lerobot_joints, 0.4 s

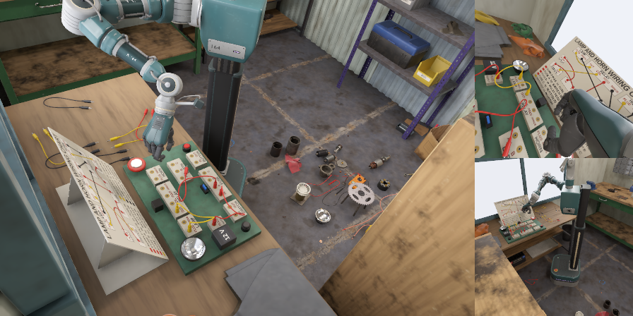R joints 102 42 -119 123 45 -67 107, 504 -74 946, 1 11 -99, 99 -15 0, 13, tips 17 26 106, 18 64 107, 6 44 74, -10 40 66, -22 39 59. Torso joints 718. Base. Camera 1211 182 1791, -67 -3 -74, -19 97 14
{"j1.pos": 102.1, "j2.pos": 41.5, "j3.pos": -119.4, "j4.pos": 123.1, "j5.pos": 45.2, "j6.pos": -66.7, "j7.pos": 107.4, "grip.pos": 13, "thumb_x.pos": 16.9, "thumb_y.pos": 26.1, "thumb_z.pos": 106.2, "index_x.pos": 17.6, "index_y.pos": 64.2, "index_z.pos": 107.3, "middle_x.pos": 6.3, "middle_y.pos": 43.9, "middle_z.pos": 73.8, "ring_x.pos": -10.0, "ring_y.pos": 40.0, "ring_z.pos": 66.0, "little_x.pos": -21.5, "little_y.pos": 39.2, "little_z.pos": 59.4, "t1.pos": 718.2, "forward.pos": 0.0, "left.pos": 0.0, "turn_left.pos": 0.0}

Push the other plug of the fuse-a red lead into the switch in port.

{"j1.pos": 102.9, "j2.pos": 48.4, "j3.pos": -122.1, "j4.pos": 126.0, "j5.pos": 43.8, "j6.pos": -50.5, "j7.pos": 92.1, "grip.pos": 9, "thumb_x.pos": 17.5, "thumb_y.pos": 30.1, "thumb_z.pos": 106.1, "index_x.pos": 17.5, "index_y.pos": 62.2, "index_z.pos": 107.2, "middle_x.pos": 6.2, "middle_y.pos": 43.6, "middle_z.pos": 73.7, "ring_x.pos": -9.9, "ring_y.pos": 40.5, "ring_z.pos": 65.8, "little_x.pos": -21.3, "little_y.pos": 39.3, "little_z.pos": 59.3, "t1.pos": 724.2, "forward.pos": 0.0, "left.pos": 0.0, "turn_left.pos": 0.0}
